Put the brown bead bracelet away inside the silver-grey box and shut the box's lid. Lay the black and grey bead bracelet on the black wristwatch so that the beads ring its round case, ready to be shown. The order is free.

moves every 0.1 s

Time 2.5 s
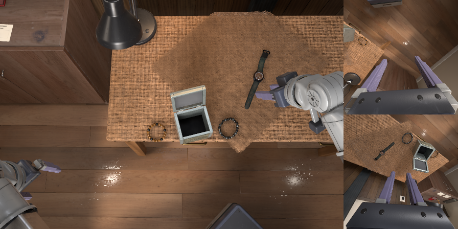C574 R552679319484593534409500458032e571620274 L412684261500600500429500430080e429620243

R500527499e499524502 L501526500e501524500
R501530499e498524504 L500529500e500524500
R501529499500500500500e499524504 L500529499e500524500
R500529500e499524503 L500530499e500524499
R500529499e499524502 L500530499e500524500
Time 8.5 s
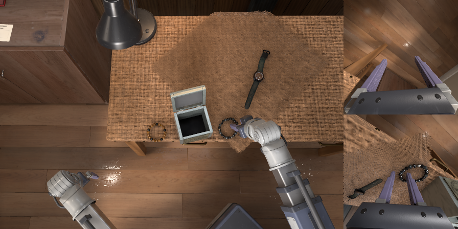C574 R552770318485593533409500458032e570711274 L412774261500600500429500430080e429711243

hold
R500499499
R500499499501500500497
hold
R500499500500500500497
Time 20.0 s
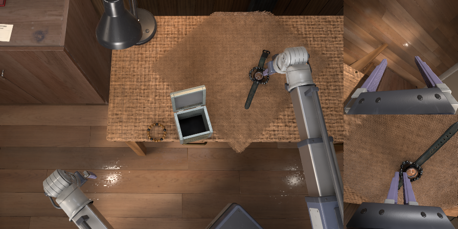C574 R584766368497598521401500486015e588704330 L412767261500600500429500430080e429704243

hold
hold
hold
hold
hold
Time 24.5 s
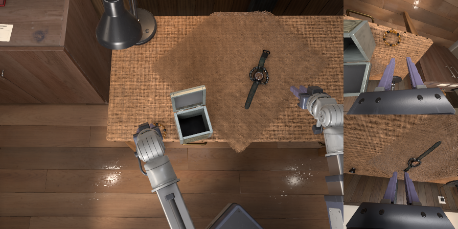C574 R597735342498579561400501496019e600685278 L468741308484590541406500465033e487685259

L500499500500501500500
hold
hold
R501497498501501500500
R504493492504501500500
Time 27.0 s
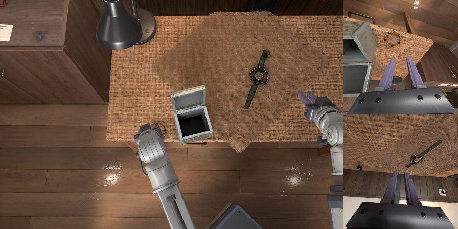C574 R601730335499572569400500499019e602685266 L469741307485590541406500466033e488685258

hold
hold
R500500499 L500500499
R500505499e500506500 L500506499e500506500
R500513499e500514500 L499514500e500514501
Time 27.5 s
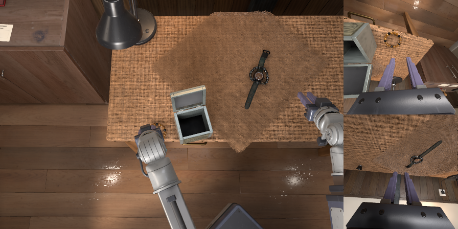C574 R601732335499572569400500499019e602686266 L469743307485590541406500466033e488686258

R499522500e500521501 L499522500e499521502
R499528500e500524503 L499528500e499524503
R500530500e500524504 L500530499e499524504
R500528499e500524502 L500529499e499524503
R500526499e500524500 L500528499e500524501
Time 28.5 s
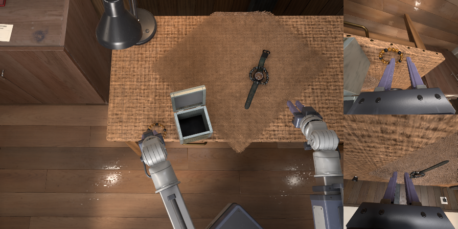C574 R601756335499572569400500499019e602710266 L469767307485590541406500466033e488710259

hold
hold
R500498499
hold
hold
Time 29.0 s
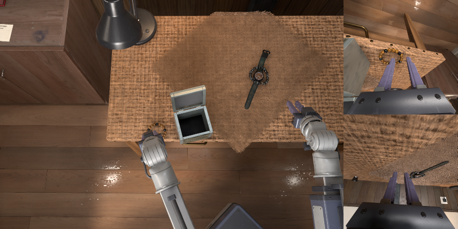C574 R601756335499572569400500499019e602710266 L469767307485590541406500466033e488710258

hold
R500500500 L500500499
R500501500 L499501499
R500502500 L499503500
R500503499 L499503500
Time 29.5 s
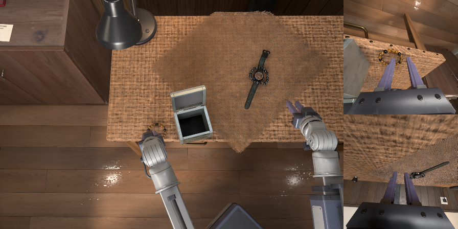C574 R601757335499572569400500499019e602711266 L469768307485590541406500466033e488711258

R499503499 L500504500
R499503499 L500503499
R499502500 L500503499
R500502500 L500502499
hold
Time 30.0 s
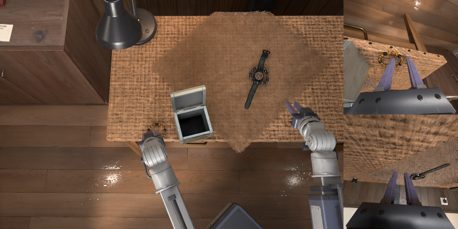C574 R601758335499572569400500499019e602713266 L469770307485590541406500466033e488713258

hold
hold
L500499500500500500497
hold
hold
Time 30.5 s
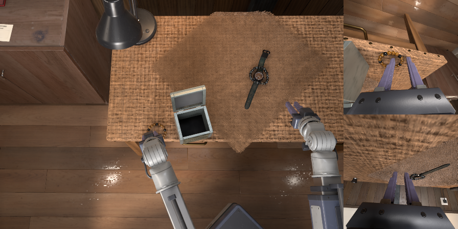C574 R601759335499572569400500499019e602713266 L469770307485590541406500466033e488713258

hold
L499499499500500500497
hold
L499499499500500500497
hold
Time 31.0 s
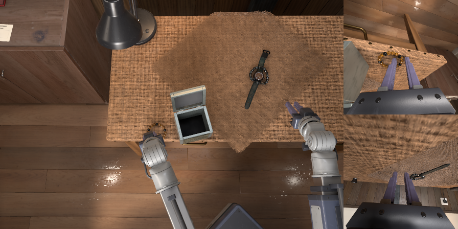C574 R601759335499572569400500499019e602713266 L469770307485590541406500466024e488713258

L500499500500500500497
hold
L500499500500500500497
hold
L500499499500500500497
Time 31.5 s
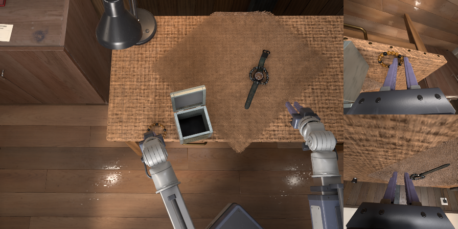C574 R601759335499572569400500499019e602713266 L469770307485590541406500466015e488713258

hold
L500499499500500500497
hold
L499499500500500500497
hold
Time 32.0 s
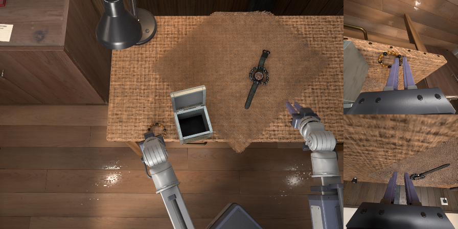C574 R601759335499572569400500499019e602713266 L469770307485590541406500466010e488713258

hold
L500499499
hold
hold
hold
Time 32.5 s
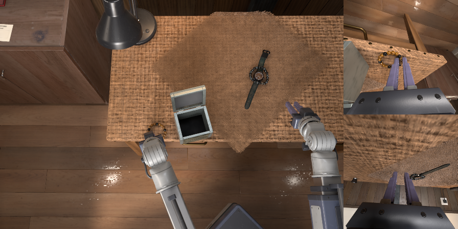C574 R601759335499572569400500499019e602713266 L469770307485590541406500466010e488713258

hold
R500497499 L500498500
R500494499e500495499 L500494500e500495500
R500488499e500490500 L500489500e500490500
R499482499e500484500 L499483499e499484500
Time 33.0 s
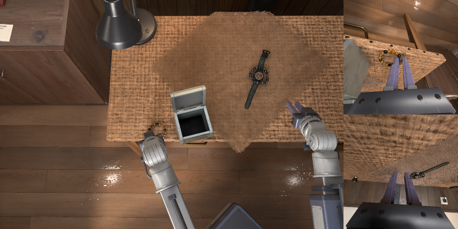C574 R601756335499572569400500499019e602711266 L469767307485590541406500466010e488711258

R499477499e500479499 L499477499e500479499
R500472500e500476499 L499472499e500476497
R500468500e500476497 L500468499e502476496
R500469500e500476497 L500469499e501476496
R499470499e500476498 L500470500e501476498
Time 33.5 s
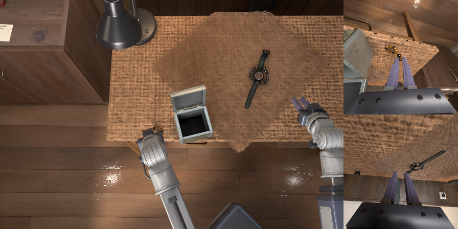C574 R601743335499571571400500499019e602700266 L469754307484589543406500466010e489700257

R500472499e500476499 L500471500e500476500
R500471499e500476499 L500470500e500476499
R500471500e500476499 L500470499e500476499
R499471500e500476499 L499470500e500476499
R499472500e500476500 L499471500e500476500
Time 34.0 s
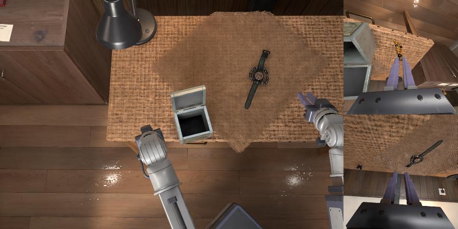C574 R601730335499571571400500499019e602687265 L469742307484589543406500466010e489687257

R500472499e500476500 L499471500e499476500
R500472499e500476499 L500471499e500476499
R500471499e500476499 L500470499e500476498
R499471499e500476499 L500470499e500476498
R500472499e500476500 L500471499e500476499
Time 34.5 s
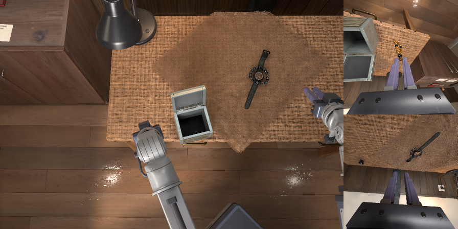C574 R601718335499571571400500499019e602675265 L469729307484589543406500466010e489675257

R500472500e500476500 L500471499e500476500
R500471500e500476500 L500471500e500476500
R499473500e500476500 L499472500e499476501
R499476499e500476502 L499475500e498476503
R500482499e500481503 L499481499e498481503
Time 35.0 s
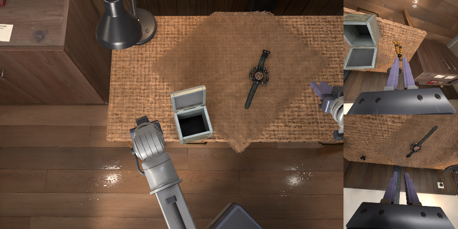C574 R601706335499572570400500499019e602662266 L469717307485590541406500466010e488662258

R500489499e500489501 L500489499e499489501
hold
hold
hold
hold
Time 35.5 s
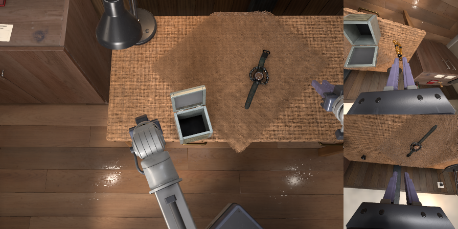C574 R601705335499572569400500499019e602659266 L469716307485590541406500466010e488659258

hold
L503499500500503500500
L507500501499508501500
L512500502498514501500
L515501503498517502500
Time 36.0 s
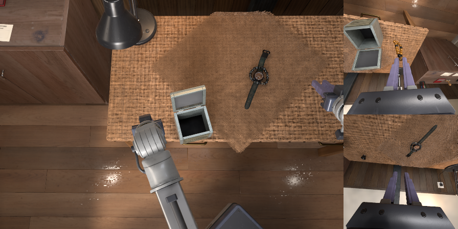C574 R601705335499572569400500499019e602659266 L472716308489590541402498478010e489659259

L517501504498519502500
L517501504498520502500
L517501503497520502500
L517501503497520502500
L517501503498520502500
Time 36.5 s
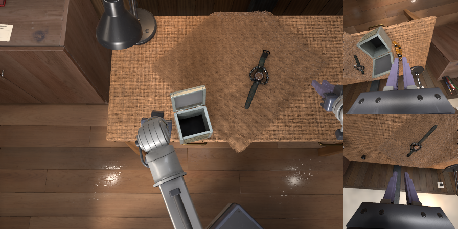C574 R601705335499572569400500499019e602659266 L481717310499592539401494513010e490659262

L517501502498520502500
L517501502497519502500
L517501502497520502500
L516501503497520502500
L517501502497520501500
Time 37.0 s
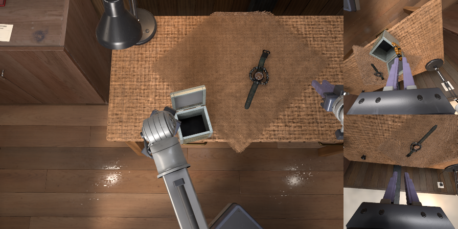C574 R601705335499572569400500499019e602659266 L490718312509594533412492546010e492659266

L517501502497519502500
L516501502498519502500
L516501502498519502500
L516501502497520502500
L516501502497520502500
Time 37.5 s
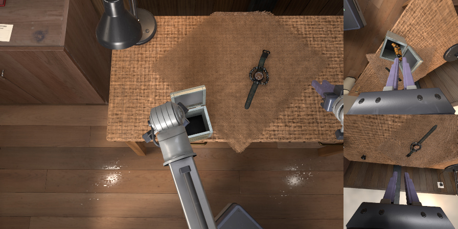C574 R601705335499572569400500499019e602659266 L498719313515596525432492573010e496659272

L516501502497520502500
L516501502498520502500
L516501502498519502500
L516501502497519502500
L515501502497519502500
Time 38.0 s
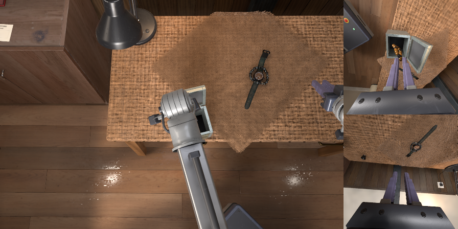C574 R601705335499572569400500499019e602659266 L507720314518597514461494592010e501659280

L512500501498517501500
L509500500499512501500
L505499499499507500500
L502499499
hold
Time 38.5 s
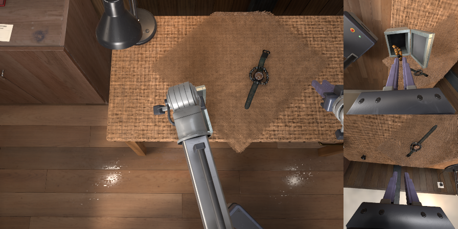C574 R601705335499572569400500499019e602659266 L510721315519598510476495597010e504659284

hold
R499499499 L500500500
R499503499e500505500 L500504500e501505500
R499509499e500511500 L499510499e501511500
R500517500e500518501 L499517499e500518499
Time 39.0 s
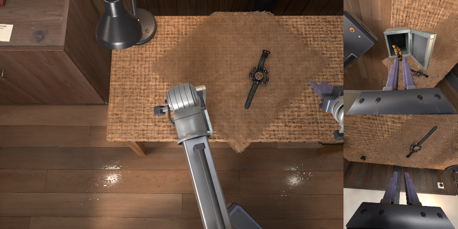C574 R601707335499572569400500499019e602661266 L510723315519598510476495597010e504661284

R500522500e500522502 L499522499e501522500
R500527499e500524503 L500528499e502524501
R499530499e500524504 L500531499e503524501
R499528499e500524503 L499529499e502524501
R499527499e500524502 L499529500e501524500
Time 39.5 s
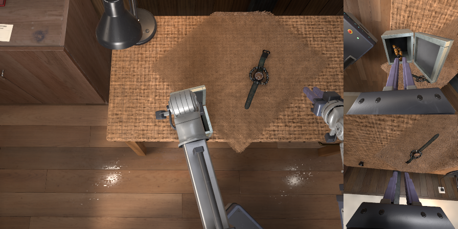C574 R601721335499573568400500499019e602673267 L510736315518598509476495597010e504673284

R500525499e500524500 L499528499501500499500e500524500
R500526499e500524501 L500529499e501524500
R500527500e500524501 L500530499e501524500
R499526499e500524501 L500528500e500524501
R499526499e500524501 L499529500e500524501
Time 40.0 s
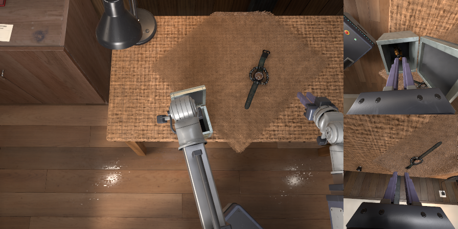C574 R601733335499573568400500499019e602686267 L510749315518598509476495597010e505686284

R500525499e500524500 L499528499e500524500
R500525500e500524501 L499528499e500524500
R500524500e500524500 L500527499e500524500
R499522499e500524498 L500524499e499524500
R499516499e500519497 L499518499e498519499
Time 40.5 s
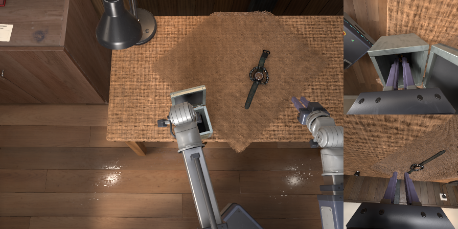C574 R601745335499572569400500499019e602698267 L510761315519598510476495597010e504698284

R499508499e500511498 L499509499e499511500
R500501499
R500498499
hold
hold
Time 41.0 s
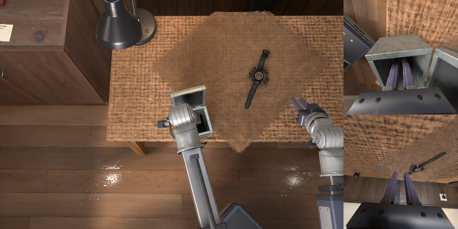C574 R601746335499572569400500499019e602701266 L510762315519598510476495597010e504701284

hold
hold
hold
hold
L499499500500500500511
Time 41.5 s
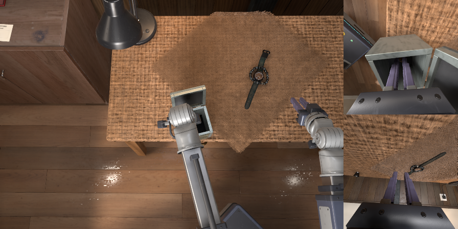C574 R601746335499572569400500499019e602701266 L510762315519598510476495597010e504701284

hold
hold
L500499499
hold
hold
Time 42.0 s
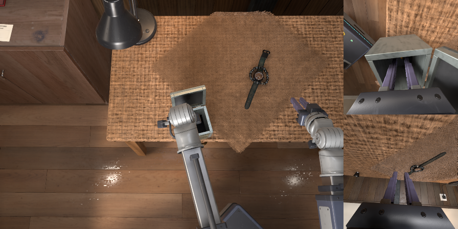C574 R601746335499572569400500499019e602701266 L510762315519598510476495597021e504701284

hold
hold
hold
hold
hold
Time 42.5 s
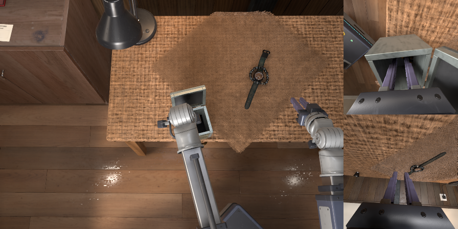C574 R601746335499572569400500499019e602701266 L510762315519598510476495597021e504701284

R499498499 L499498499
R500493499e500494500 L499493499e500494500
R500485499e500486500 L500485499e500486500
R500476499e500479499 L500476500e500479500
R499470499e500476497 L500470500e498476499
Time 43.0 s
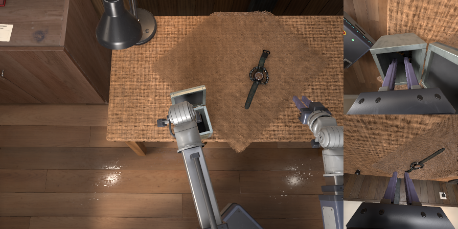C574 R601740335499572570400500499019e602696266 L510756315519598510476495597021e504696284

R499468500e500476497 L499468499e497476499
R499469500e500476498 L499468499e498476499
R500470500e500476499 L500469499e499476500
R500472499e500476500 L500470500e501476501
R500477499e500476503 L500475500e503476502
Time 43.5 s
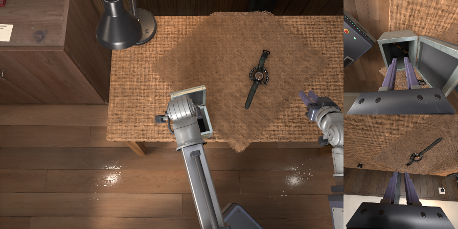C574 R601727335499571570400500499019e602684266 L510744315520597510476495597021e503684284

R499486499e500484503 L500484499e502484502
L500493499
hold
hold
hold
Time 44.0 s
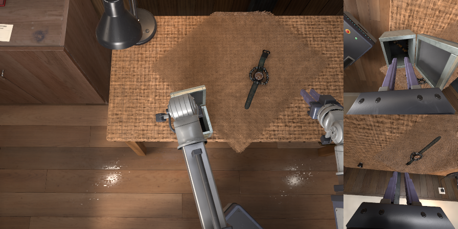C574 R601725335499572569400500499019e602680266 L510741315519598510476495597021e504680284

L499496499501500495538
L500493499503500490500
L499490500504501486500
L499487500504501484500
L497484500503501483500
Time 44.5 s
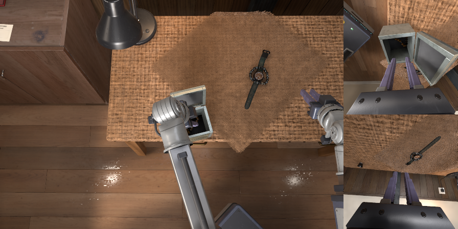C574 R601725335499572569400500499019e602680266 L510737315538591514476495597031e495680282

L496481501504501482500
L494478502504501482500
L493476502504501482500
L493474503503501481500
L493473505503501482500
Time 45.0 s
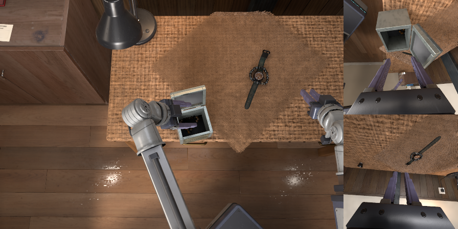C574 R601725335499572569400500499019e602680266 L507726316564574519476497597059e478680281

L490474509502500483500
L488476513501500486500
L486482518500500490500
L486488522500500493500
L487494522
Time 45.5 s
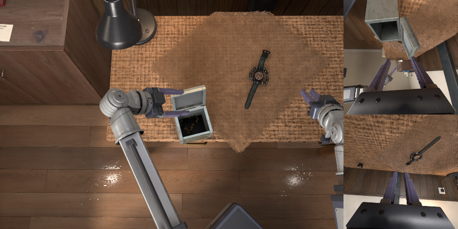C574 R601725335499572569400500499019e602680266 L501718325577561519476500597059e464680289

L488497520
L491499518
L493499515
L496499510
hold
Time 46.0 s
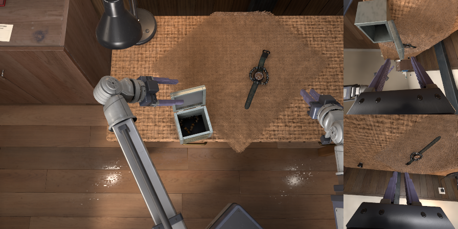C574 R601725335499572569400500499019e602680266 L497718332577560519476500597059e460680297

hold
hold
hold
R500499499
R500504499e500505500 L499504499e500505500
